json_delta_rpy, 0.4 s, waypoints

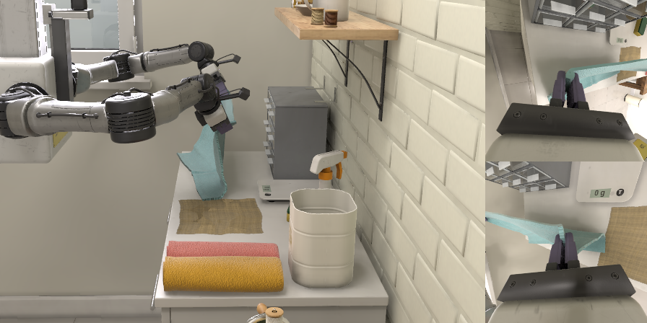R 555 -53 1031, 41 56 -72, 28 -83 -49, 3. L 555 411 1031, 45 -43 -78, -21 -90 37, 8. Base. Camera 538 -1895 1481, 4 96 -29, 100 -3 1

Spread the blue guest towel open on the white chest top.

{"right": {"position": {"x": -63.5, "y": -0.2, "z": 67.6}, "rotation": {"roll": 0.4, "pitch": -2.7, "yaw": 0.1}, "grip": 0.05}, "left": {"position": {"x": -64.1, "y": 0.8, "z": 67.9}, "rotation": {"roll": -0.4, "pitch": -2.4, "yaw": -0.2}, "grip": 0.07}, "base": {"forward": 0.0, "left": -0.1, "turn_left": 0.0}}
